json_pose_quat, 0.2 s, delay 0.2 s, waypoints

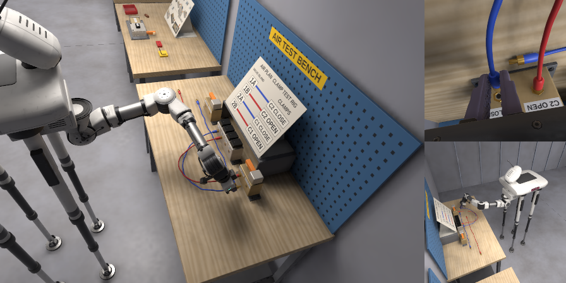R 765 -391 919, 51 -6 -86, 12 99 0, 13. Base. Camera 298 -894 1880, 38 59 -72, 89 -44 11
{"arm": {"position": [0.765, -0.391, 0.919], "rotation": [0.265, 0.059, 0.962, -0.017], "gripper": 0.013}, "base": [0.000, 0.000, 0.000]}

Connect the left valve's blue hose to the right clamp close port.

{"arm": {"position": [0.790, -0.399, 0.918], "rotation": [0.265, 0.054, 0.963, -0.016], "gripper": 0.000}}
